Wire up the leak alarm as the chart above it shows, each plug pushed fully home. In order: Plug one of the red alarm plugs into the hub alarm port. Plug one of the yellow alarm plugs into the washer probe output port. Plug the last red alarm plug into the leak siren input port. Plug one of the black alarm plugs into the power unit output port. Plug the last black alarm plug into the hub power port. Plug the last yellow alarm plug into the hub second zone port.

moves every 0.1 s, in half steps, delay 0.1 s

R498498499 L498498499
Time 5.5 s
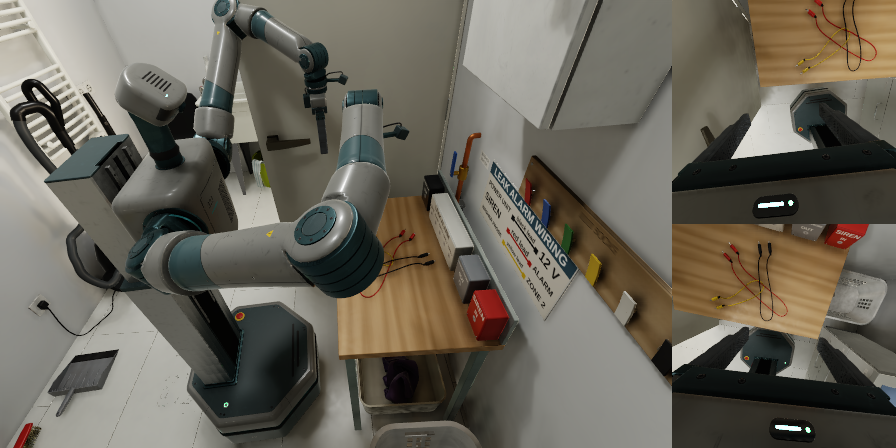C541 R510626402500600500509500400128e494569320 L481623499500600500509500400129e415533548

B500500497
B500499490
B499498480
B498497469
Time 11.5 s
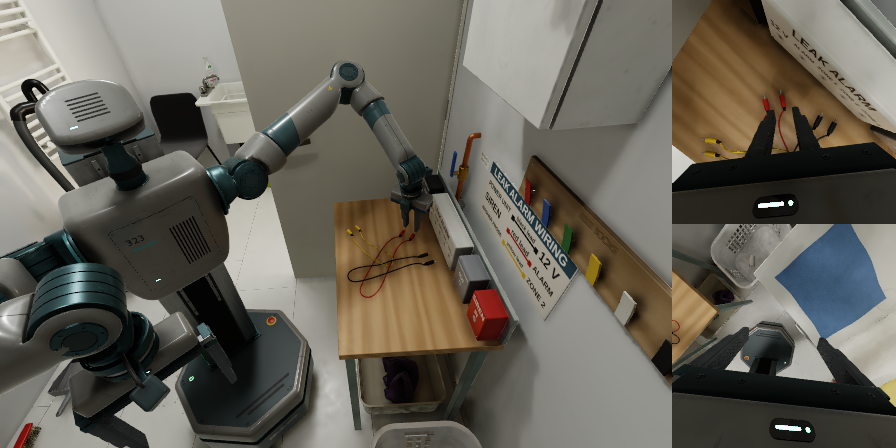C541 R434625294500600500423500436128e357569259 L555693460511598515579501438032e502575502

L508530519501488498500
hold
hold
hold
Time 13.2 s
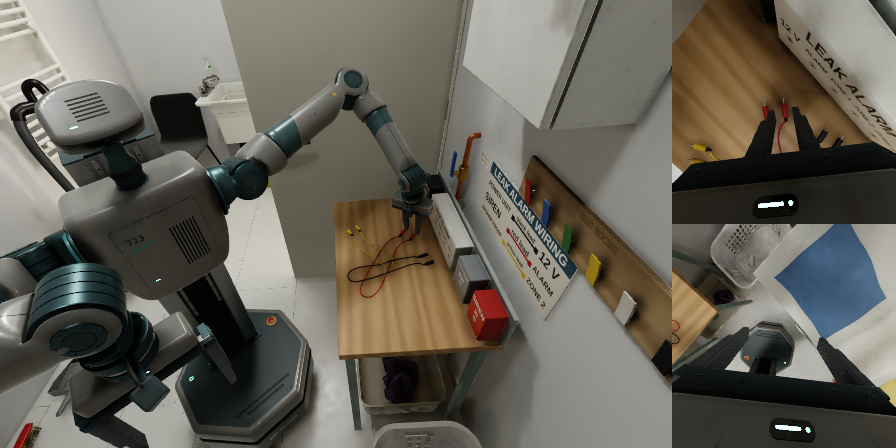C541 R433625294500600500423500436128e357569259 L556700463511598517583500444032e505580501

L496532501
L496528501
L496526501
L498518501
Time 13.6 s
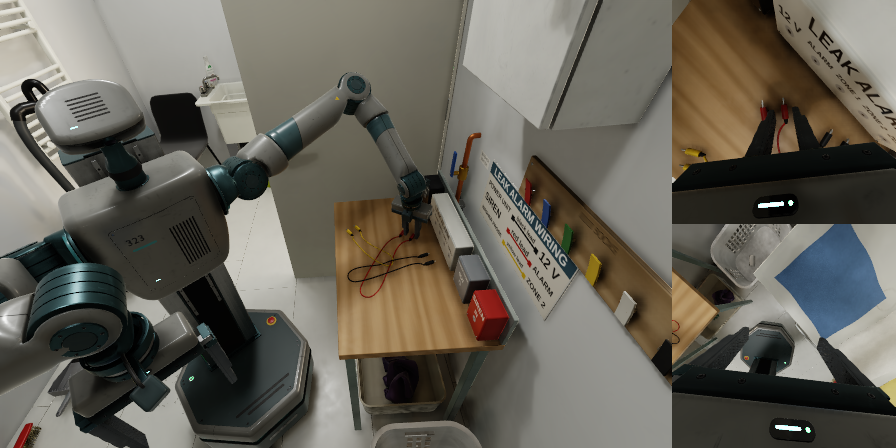C541 R434625294500600500423500436128e357569259 L556706463511598517582500443032e507584501

L498514501
hold
hold
hold
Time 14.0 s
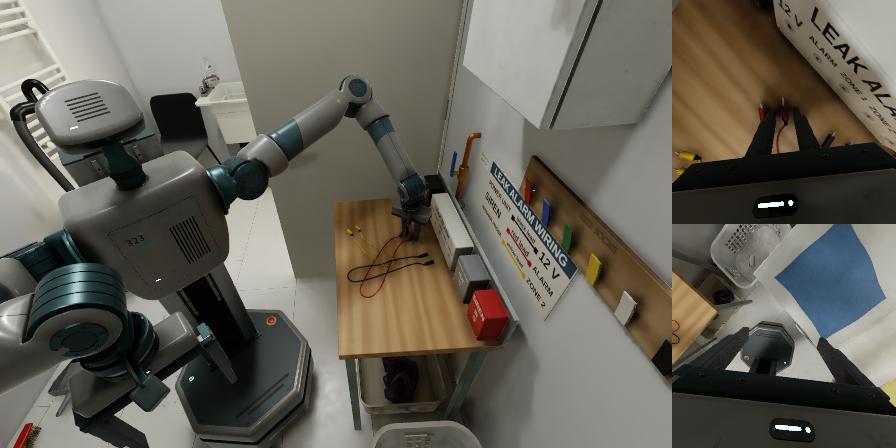C541 R434625294500600500423500436128e357569259 L556708463511598517582500443032e507586501

L498498501500502500468
hold
hold
hold
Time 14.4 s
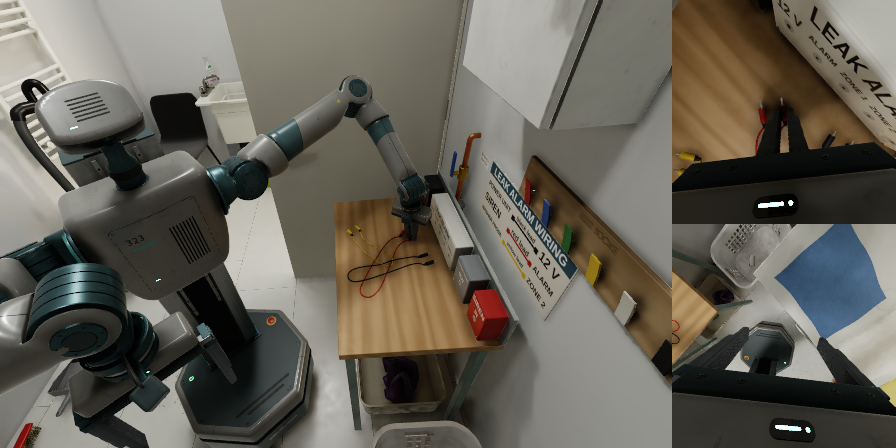C541 R434625294500600500423500436128e357569259 L556708463511598517582500442012e507586501

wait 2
L498484501499502498500
L500472500499508498500
L503462503500518500500
L504462505500528500500
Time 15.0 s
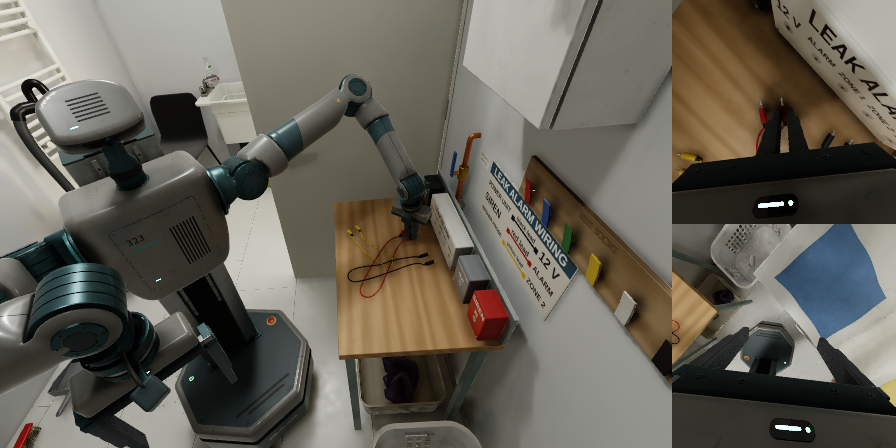C541 R434626294500600500423500436128e357569259 L557707463512598516581500441012e507585501

L507468508500536500500
L509476510500544500500
L510482514500546500500
L511486516500548500500
